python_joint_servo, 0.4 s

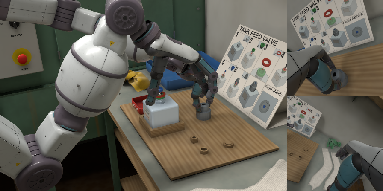R joints 38 -23 -10 128 -27 -111 -7, 601 -33 324, 1 0 -100, 100 0 1, 119, tips 21 -13 152, 30 130 154, 6 130 155. L joints 78 51 -84 86 34 -63 83, 797 382 62, 0 -1 -100, -85 -52 1, 17, tips 22 -31 153, 23 -82 155, 9 -54 86. Torso joints 521. Base. Camera 388 -864 732, 13 89 -43, 98 -18 -7
right.servo_j([0.657, -0.406, -0.172, 2.227, -0.474, -1.944, -0.128])
right.gripper.move(0.119)
right.move_thumb(0.021, -0.013, 0.152)
right.move_index(0.030, 0.130, 0.154)
right.move_middle(0.006, 0.130, 0.155)
left.servo_j([1.365, 0.890, -1.463, 1.495, 0.602, -1.096, 1.449])
left.gripper.move(0.017)
left.move_thumb(0.022, -0.031, 0.153)
left.move_index(0.023, -0.082, 0.155)
left.move_middle(0.009, -0.054, 0.086)
torso.move(0.521)
base.move(0.000, 0.000, 0.000)

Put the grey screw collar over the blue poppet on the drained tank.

right.servo_j([0.656, -0.406, -0.172, 2.228, -0.473, -1.943, -0.128])
left.servo_j([1.389, 0.896, -1.472, 1.514, 0.615, -1.129, 1.470])
left.gripper.move(0.002)
left.move_thumb(0.022, -0.045, 0.150)
left.move_index(0.025, -0.068, 0.152)
left.move_middle(0.009, -0.054, 0.080)
